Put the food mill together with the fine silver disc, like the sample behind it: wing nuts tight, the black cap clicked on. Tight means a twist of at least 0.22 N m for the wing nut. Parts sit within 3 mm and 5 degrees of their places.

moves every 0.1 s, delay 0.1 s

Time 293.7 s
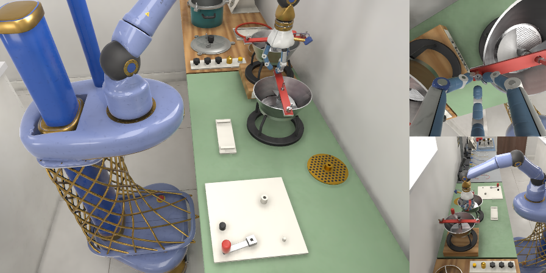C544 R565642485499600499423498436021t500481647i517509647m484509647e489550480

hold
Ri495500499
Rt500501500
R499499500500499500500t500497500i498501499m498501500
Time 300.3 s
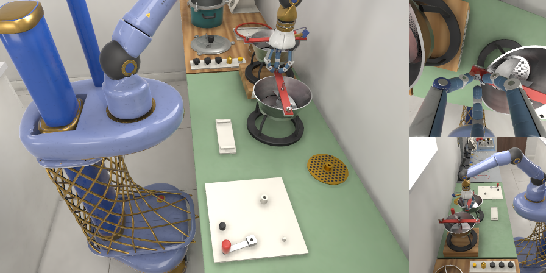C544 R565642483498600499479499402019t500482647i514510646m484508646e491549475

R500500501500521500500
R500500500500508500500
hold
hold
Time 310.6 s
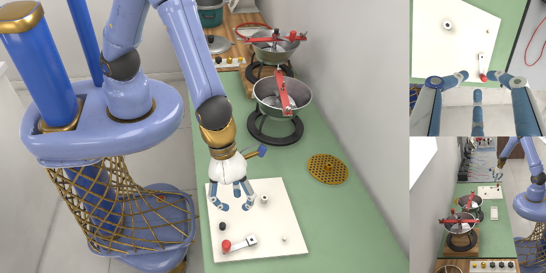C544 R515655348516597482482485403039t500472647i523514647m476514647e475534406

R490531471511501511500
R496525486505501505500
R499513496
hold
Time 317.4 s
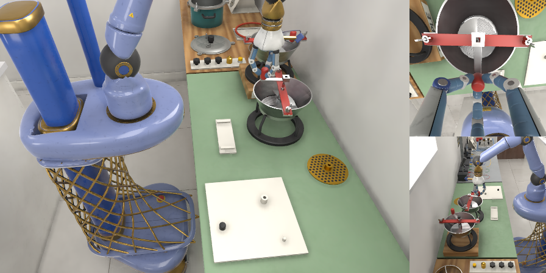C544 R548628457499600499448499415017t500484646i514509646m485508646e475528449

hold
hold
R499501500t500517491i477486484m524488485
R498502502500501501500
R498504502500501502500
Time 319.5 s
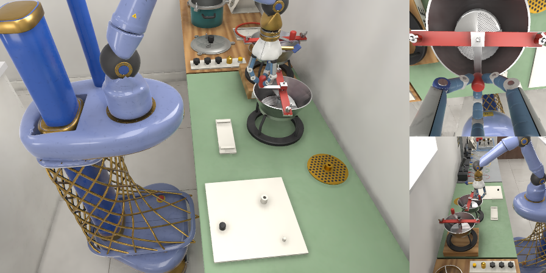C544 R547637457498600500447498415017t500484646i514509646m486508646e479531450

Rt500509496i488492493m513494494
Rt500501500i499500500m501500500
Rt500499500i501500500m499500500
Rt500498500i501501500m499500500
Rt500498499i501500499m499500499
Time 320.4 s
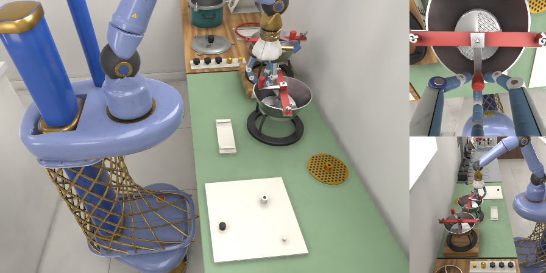C544 R547637457498600500447498415031t500476646i520512646m479512646e479531450

Rm498502500
Rt500499500
Rm501499500
R500494499
R500484500
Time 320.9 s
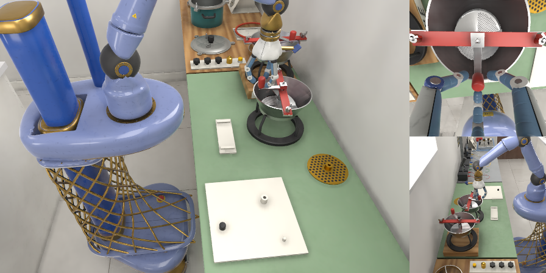C544 R547637457498600500447498415040t500472646i524514646m475515646e479531450

R497475493500498498500
R493470481500496494500
R486475465500492487500
R480488451498488477500
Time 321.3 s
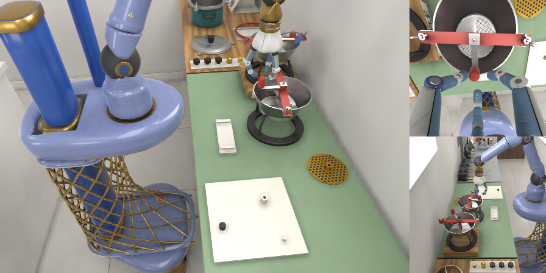C544 R546628454502600500449501414040t500472646i524514646m475514646e472527447

R477500443495486472500
R477507441490485472500
R478511442486484480500
R479514443483483493500
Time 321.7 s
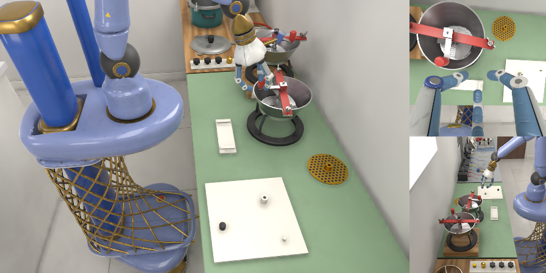C544 R538626432537593497470509405040t500472646i524514646m475514646e448520436

R481516442482483502500
R482518442482483506500
R482520441481483507500
R482522442482483508500
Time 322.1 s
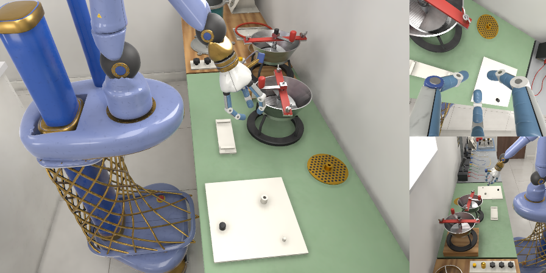C544 R529632408543589487496488401040t500472646i524514646m475514646e445520434

R482524443482483508500
R482526442483483509500
R481528442486483512500
R482530444490483514500
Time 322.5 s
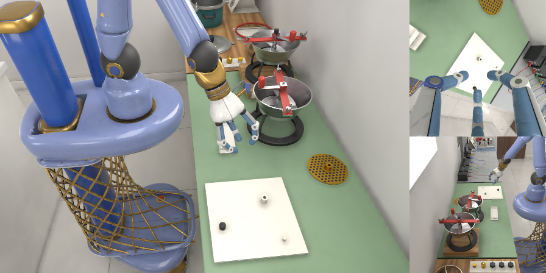C544 R521641385538590476524466409040t500472646i524514646m475514646e455521430

R485533447498484518500
R486536449508484523500e543527454
R488540454513485525500e545536450
R489544461514487521500
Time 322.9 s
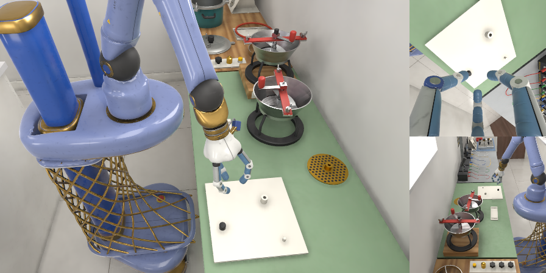C544 R513657361515598486557480420040t500472646i524514646m475514646e475533408

R492540474510491514500
R496531488505495506500
R499519496502498502500
R500508499
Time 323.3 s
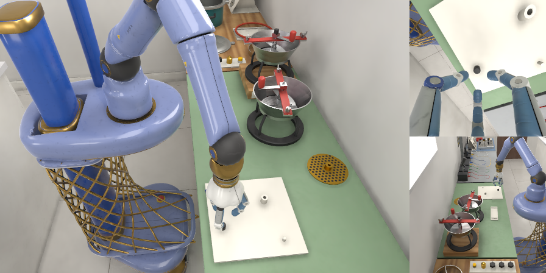C544 R509672352499600501568501426040t500472646i524514646m475514646e483545395

hold
hold
hold
hold
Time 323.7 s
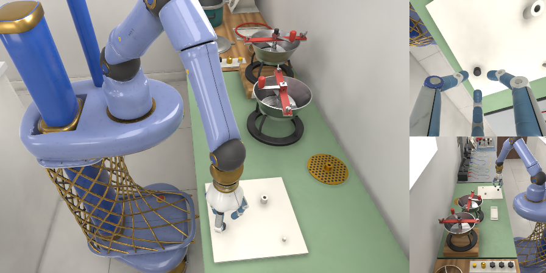C544 R509673352499600501568501426040t500472646i524514646m475514646e483546395

R500507501t500504500i496498500m504498500
R500514502499499500500t500505499i493496498m507496498
R500517501t500501500i499499500m501499500
R500516501t500502500i497498499m504498499
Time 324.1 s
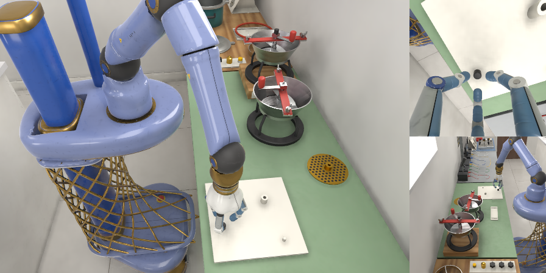C544 R509677352499600500568501427032t500476646i520512646m479512646e485547394

R500515500t500509497i489493495m512493495
R500513500t500501500i498499500m502499500
R500508500t500506498i492495497m508496497
Rt500495502i506504503m493504503
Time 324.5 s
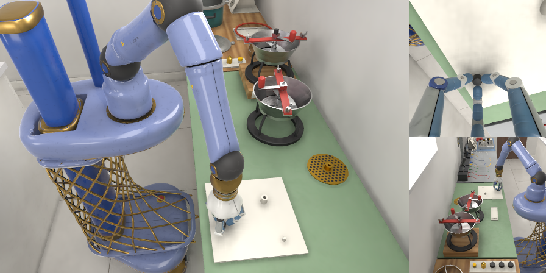C544 R509683353499600500568501427020t500480645i515509644m485508644e487551391

hold
hold
Rt500503501i498499501m502499501
Ri497498501m503498501
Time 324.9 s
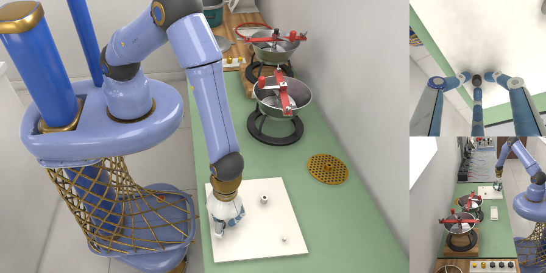C544 R509683353499600500568501427030t500476646i520512646m480511646e487551391

Rt500505500m504498500
Rt500505500i496497500m504497500
Rt500505500i495497500m505497500
Rt500505500i495497500
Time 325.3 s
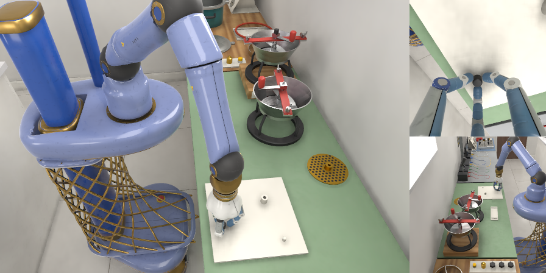C544 R509683353499600500568501427017t500483647i515508647m485508647e487551391

Rt500503500i499500500
Rt500508496i489494494m511494494
Rt500517490i479488485m522488485
Rt500523486i471483478m529484478
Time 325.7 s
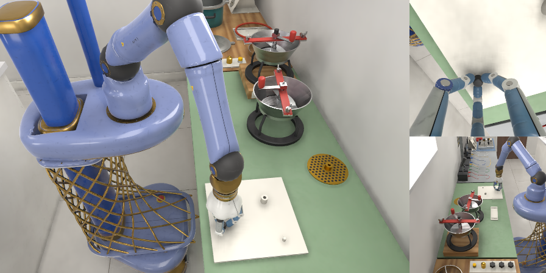C544 R509683353499600500568501427014t500485647i513508647m487508647e487551391

Ri472484479m527484479
Ri473484480
Rt500521487
Rm526486481
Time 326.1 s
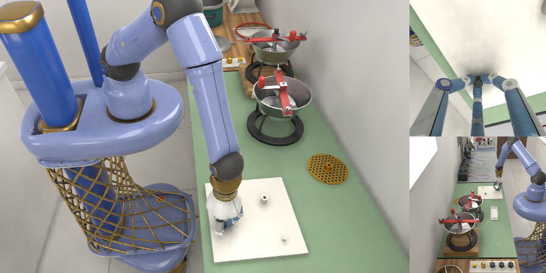C544 R509683353499600500568501427012t500486646i512508646m488506645e487551391

hold
R500499500
hold
R500494500
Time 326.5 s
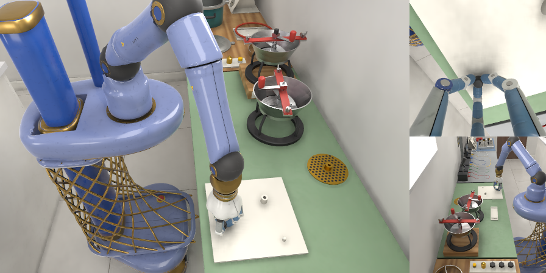C544 R509683353499600500568501427012t500487646i512508646m488507645e487551391

R500486500
R502476504500497500500
R505466510500493500500
R510459520500488500500
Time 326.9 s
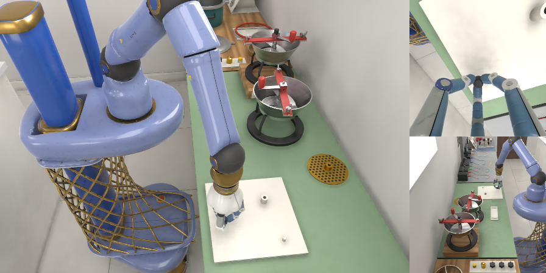C544 R510676354499600500570500429012t500487646i512508646m488507645e485548394

R515456532501484500500
R521458542501480501500
R524462548500478501500
R526467550500476501500
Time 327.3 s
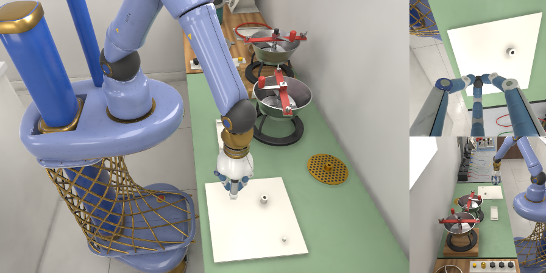C544 R517658367499600500586500449012t500487645i512508646m488506645e479536406

R527470552500474500500
R528473553501472500500t500520488i473483480
R528475554501471501500
R528477555500471501500
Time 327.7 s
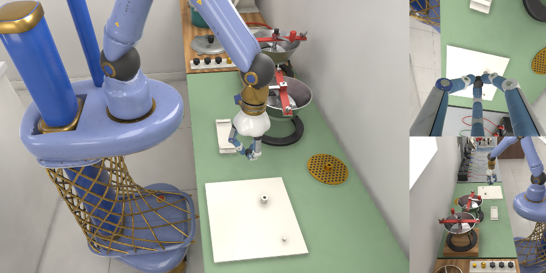C544 R530644391499600499600501490011t500487645i513507646m488506645e474529421

R528479556500471501500
R528481556501471501500
R529481555501472500500i473483479m526487482
R529482556500472500500
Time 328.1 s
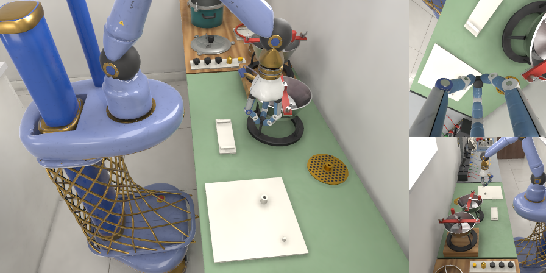C544 R541637412499600499596501527011t500487645i513507646m488506645e475528426

R528484556500474500500
R529487557501475500500
R530488557501477500500
R529490556500480500500
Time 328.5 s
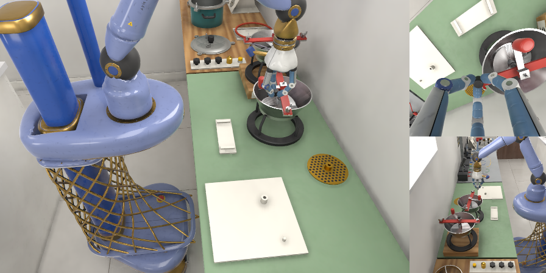C544 R554630435499600499579502561011t500487645i513507646m488506645e480530431

R527493554500483500500
R521500542501487500500
R514508527501492499500
R507510513
